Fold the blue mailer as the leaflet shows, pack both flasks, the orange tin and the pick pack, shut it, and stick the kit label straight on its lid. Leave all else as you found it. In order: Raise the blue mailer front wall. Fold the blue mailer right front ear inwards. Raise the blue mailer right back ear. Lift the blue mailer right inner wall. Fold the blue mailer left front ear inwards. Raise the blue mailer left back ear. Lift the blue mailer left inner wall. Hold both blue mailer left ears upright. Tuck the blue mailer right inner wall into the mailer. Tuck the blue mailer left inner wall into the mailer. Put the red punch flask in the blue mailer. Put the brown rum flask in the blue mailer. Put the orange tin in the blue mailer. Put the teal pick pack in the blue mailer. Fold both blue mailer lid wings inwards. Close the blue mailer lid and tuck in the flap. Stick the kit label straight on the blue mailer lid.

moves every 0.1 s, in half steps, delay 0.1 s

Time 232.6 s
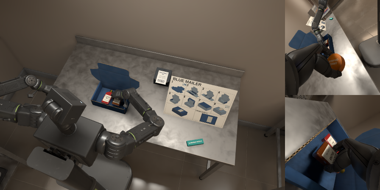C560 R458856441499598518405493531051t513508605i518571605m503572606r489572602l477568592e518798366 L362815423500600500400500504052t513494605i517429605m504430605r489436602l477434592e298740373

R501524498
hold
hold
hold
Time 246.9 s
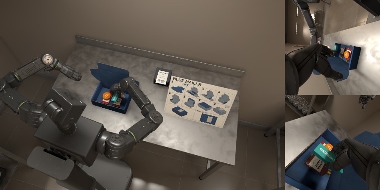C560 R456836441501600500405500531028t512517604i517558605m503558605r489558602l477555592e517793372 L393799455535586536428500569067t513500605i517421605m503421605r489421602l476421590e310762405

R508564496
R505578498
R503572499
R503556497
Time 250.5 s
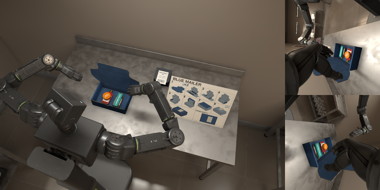C560 R494801423494588547401500489042t513512605i518567605m503567605r490567602l477569592e543778339 L394799454535586536428500569067t513500605i517421605m503421605r489421602l476421590e310763406

hold
hold
hold
hold
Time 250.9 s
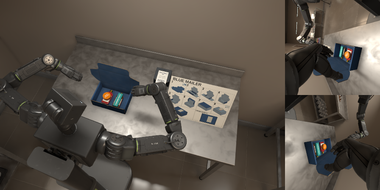C560 R497799422493587549401500486042t513512605i518567605m503567605r490567602l477569592e543777337 L394799454535586536428500569067t513500605i517421605m503421605r489421602l476421590e310763406

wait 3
R499500497
hold
hold
R500506517504492501500t500495500i500505500m501506500r500506500l500506500e494504521 L511506517501506498500t500503500i500497500m500497500r500497500l500497499
R504516542506486502500t500489500i500511500m501511500r500512500l500509499e491502543 L522516538503514497500e536526541
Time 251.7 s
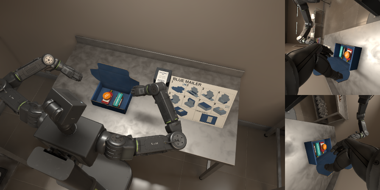C560 R497799422492587549401500485044t513511605i518568605m503568605r490568602l477571592e543777338 L395799454535586536428500570068t513501605i517420605m503421605r489420602l476420590e311763406

R509528576508478501500t500486500i500514500m500514500r500514500l500510497e483498570 L537528567504522495500
R513538598510474502500m500509500l500507497e477484592 L549538588507528494500
R510546608512472502500e469480602 L557546593507530492500
R503552603512474502500e460486605 L562554587507530492500e604534576
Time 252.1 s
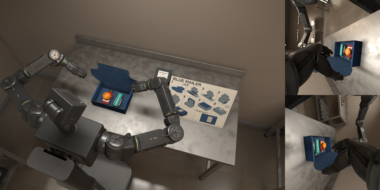C560 R498806437483584552404499471071t512497605i518582605m503581605r490582602l477579590e539776352 L402805468544584532440501580073t513503605i518418605m503418605r489418602l476418589e323771418

R487560587508482501500e451504593 L566562565507520494500e594520562
R470562570e451516576 L568562540e581514547
R455548547 L567548514
R448526532 L562528495
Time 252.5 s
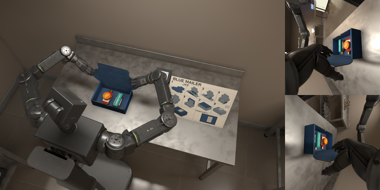C560 R494816451478582552407499463072t512497605i518582605m504581605r490582602l477579590e532777365 L414816477549582529447501585073t513503605i518418605m503418605r489418602l476418589e337775427

R453508519 L552510485
R462502512 L540502483
R477500504 L524498487
L511498493
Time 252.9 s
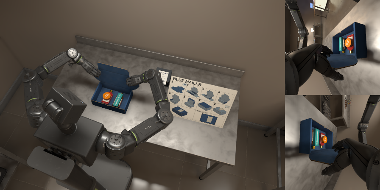C560 R487817454479582553407500463072t512497605i518582605m504581605r490582602l477579590e529778369 L421817475549582530447500585073t513503605i518418605m503418605r489418602l476418589e340776428

R496498499
hold
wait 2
R499498497t500503500i500497500m500497500r500497500l499496502 L497498497500498500500t500497500i500503500m500503500r500502500l500502501
R497500497500502500500t500505500i500495500m500495500r500495500l499494502 L493500495500496500500t500495500i500505500m500505500r500504500l500504502
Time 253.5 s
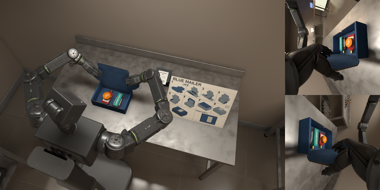C560 R487817454479582553407500463070t513498605i518581605m504581605r490581602l477578590e528778369 L421817475549582530447500585071t513502605i517419605m503419605r489418602l476419589e340776428

R497500497501504498500i500495500m500495500r500495500 L493500495500494500500m500505500r500504500l500504502
R499500496501506498500t500504500i500495500m500495500r500495500l500496500 L493498495500494500500t500496500i500505500m500505500r500504500l500504502
R502498494502506501500t500504500i500495500m500495500r500495500l500499499 L494498498500494500500t500496500i500505500m500505500r500504500l500505501
R504498495502506501500t500505500i500495500m500495500r500495500l500505499 L494498498500494500500t500496500i500505500m500505500r500504500l500505501
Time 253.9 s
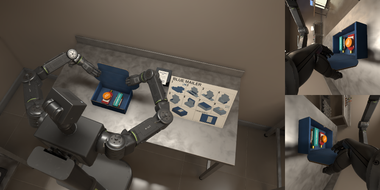C560 R487817454481582554406501466058t512503605i518574605m504574605r490574602l478570593e529778368 L420817475548582532444500583059t513497605i517426605m503426605r489424602l477425592e338776428

R504498495500506500500i500495500m500495500r500495500 L494498498500494500500t500496500i500505500m500505500r500504500l500505500
R504498495500506500500t500504500i500495500m500495500r500495500 L494498498500494500500t500499500i500505500m500505500r500505500l500505500
R505498493500506500500t500504500i500495500m500495500r500495500 L494498498500494500500t500502500i500505500m500505500r500505500l500499500
R505498493500506500500t500499500i500495500m500495500r500495500 L494498498500494500500i500505500m500505500r500505500
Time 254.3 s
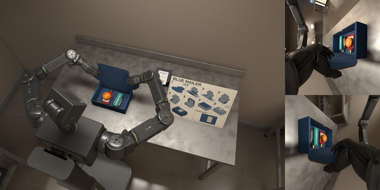C560 R487817453483582555405500469047t512508605i518568605m504568605r490568602l478574592e530778366 L419817475546582534441500581050t512495605i517432605m503432605r490430602l477428592e337776427

R504498495500508500500i500495500m500495500r500495500l499501500 L494498498500492500500i500505500m500505500r500505500
R504498495500510500500i500495500m500495500r500498500 L496498499500490500500i500505500m500505500r500505500
R503500497500512500500t501499500i500495500m500495500r499500500 L496498499500488500500i500505500m500505500r500505500
R506500496500512500500i500495500m500495500 L496498501500488500500i500505500m500505500r500500499
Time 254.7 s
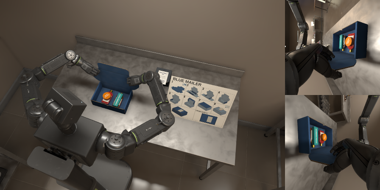C560 R488817453486582555403501474043t512505604i518561605m504561605r490566602l477575592e531779365 L419817475545582536437500578046t512497605i517438605m503438605r490433603l477427592e335776426

R503500492500514500500i500495500m500495500r500501500 L495498496500486500500i500505500m500505500
R502498490500516500500i500495500m500495500 L492500493500484500500i500505500m500505500
R499498485500518500500i500495500m500495500 L492500486500480500500i500505500m500505500
R496498482502522501500i500495500m500495500 L494498481500478500500i500505500m500505500r500500501
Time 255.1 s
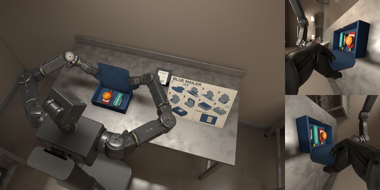C560 R489817452491582556401501483037t512505604i518555605m504555605r490567602l477575592e533778362 L417817475541582540430500571040t512497605i517445605m503445605r490433601l477427592e332775424

R491498478502524501500i500495500m500495500 L496496477501476498500i500505500m500505500
R487498476500528500500i500495500m500495500e518490473 L499498474501474498500i500506500m500505500
R485498477500528500500i500495500m500500499e517486476 L500498472500472500500i500506500m500506500
R480498478500530500500i500494500 L502498471500470500500i500506500m500506500
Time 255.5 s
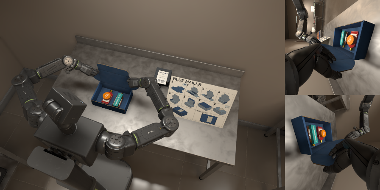C560 R488817449500582557400501498033t512504604i518549606m504550605r490567602l477575592e536777357 L417817471534582546420500560035t512498604i517451606m503450606r490433603l477427592e327774421

R476498478500530500500i500494500 L507498469500468500500t501499500i500506500m500507499e482480491
R467498479500532500500i500495500 L513498464500468500500m500505499
R459498483500534500500t501519499i499494497m500496499r500498500 L522498463500466500500t502482500i500507496m501504497r500502499
R454498487501536503500t503535495i499487493m500492498r500496499l500499500 L529498462500466500500t502465496i499513492m501506496r500504499l500501500
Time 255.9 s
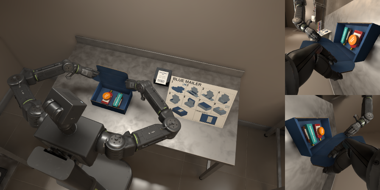C560 R484817446511582556402501517032t513502604i518542605m504551605r490566602l477575592e538775355 L418817467525582552410500543030t513500604i517459605m503456605r490433602l477427592e324770419

R457496495502536501500t503546489i499484490m500490496r500495499l500498501 L531498469500464500500t503454491i499516490m501508495r500506499l500502500
R466498500502538501500t503534489i498490493r500495499 L529498479500462500500t503465490i499510494m500506497
R475498504500532500500t503527488i497487494m500490497r500496500 L524498487501468498500t503473488i498514494m501511497r500505500l500502500
Rt503525489i497483492m500492499r500496500 L515498493501480498500i498515492r500504500
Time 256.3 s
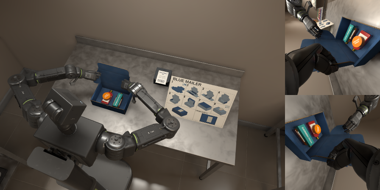C560 R478817445522582553407500538000t513527602i517536602m503541601r490560601l477573592e536778357 L422817463513582555403500523000t513475603i517467601m504462602r490439601l477429592e325772420

Rt503526488i497481489m501491499r500497500 Lt504472487i498516491r500504500l500502500
Rt504531485m502490497r500496500 Lt505468484r500504499
R500502500500502500500t505533483i497484489m502490496 Lt505467484i498513491r500504499l500502500
Rr500497500
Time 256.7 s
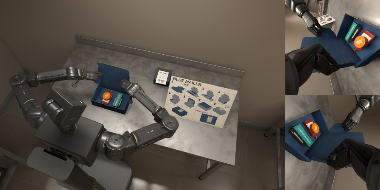C560 R477817445524582552409500541000t512524604i517533602m503538604r490556601l477573592e536778357 L423817462512582556402500520000t512477604i517469601m503464604r490445601l477432592e326772420

Rr500497499
hold
R501500498500500500500m501490494r500497500 L501500498i498514490m502509494r500502500l500502500
hold
hold
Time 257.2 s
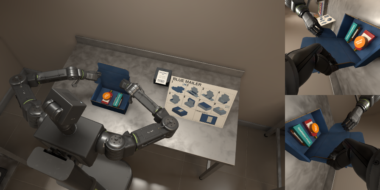C560 R477816445524582552409500541000t513525603i517533602m504538604r490552601l477573592e536778357 L423817462512582556402500520000t513477604i517468601m503464604r490448600l477434592e326772420

Rr500498500
Lr500501500l500502500
R500500500500502500500t505532484m501489494r500498499 L501500498500498500500
R497500501500510500500 L504500499500490500500
R495502502500518500500 L509500499500482500500
R492502504500524500500 L511500498500476500500t505468485r500501500l500502500
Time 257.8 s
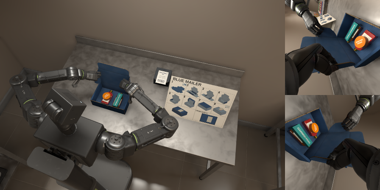C560 R476816445526582551411500545000t513525604i517533602m504538604r490549600l477573592e535779358 L424817462509582557401500516000t512477604i517468601m503464604r490449600l477436592e327773421

R492502504500524500500 L512500496500476500500
hold
R497502501500510500500
Ri497485490m501488493 Li498515490m502510494r500501500l500502500
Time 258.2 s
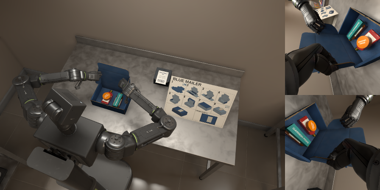C560 R475817446531582548416500554000t513525604i517533602m504538604r490549600l477573592e533782360 L425817462504582557400500506000t512477604i517468601m503463604r490450600l477438592e329775422

hold
hold
R494512483506502496500 L495510485508500501500i497515489r500501500l500502500
R484522467512502490500m501488492 L488520468517502500500
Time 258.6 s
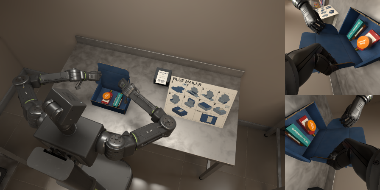C560 R475817445532581549416500555000t513525604i517533602m504537604r490549600l477573592e533782360 L425817462504581558400500506000t512477604i517469601m503464604r490451600l477440592e328776421

R478536449523502485500 L483534453528502500500
R478544443528498481500 L481542448535504498500r500501500l500502500
R480554444533496480500 L479552448537504497500
R485560448534494478500 L480558450540506495500
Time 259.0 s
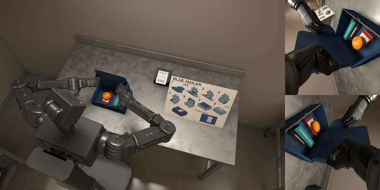C560 R472822437539569561416500554000t513525604i517533602m504537604r490549600l477573592e533790353 L422822454506569572400500508000t513477604i517468601m503464604r490452600l477442592e324781415

R488566451534492478500 L480564455541510494500m502510493r500501500l500502500
R492570457534488478500 L482568462541512494500
R494570464535484481500 L484568469538516495500
R496570471532484482500 L486568474536516494500i497516489r500501500l500502500
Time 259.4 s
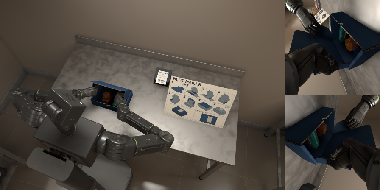C560 R470832430541550576412500548000t513525603i517533602m504536603r490549600l477573592e531800341 L419832447513550586401501515000t513477604i517468601m504464603r490453600l477444592e320789406

R498564476529484485500e483536447 L486562480532516495500
R502556482522488487500t506531485i497483489 L488554485525512496500t505470486i497518487r500501500l500503500
R504540489514492492500m501488492 L490538492516508497500
R505524493506496496500 Le499508491
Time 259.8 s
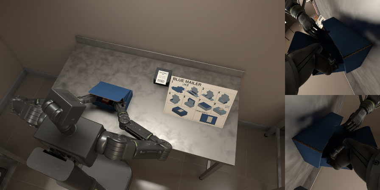C560 R469841427538535585409500541000t513526603i517535603m504537603r490549600l477573592e528805334 L418841444522535591403500523000t513475603i517466602m504465603r490454600l477446592e319795399

Ri497481487 Li497520485r500501500l500502499
hold
L496502501499500502500
hold
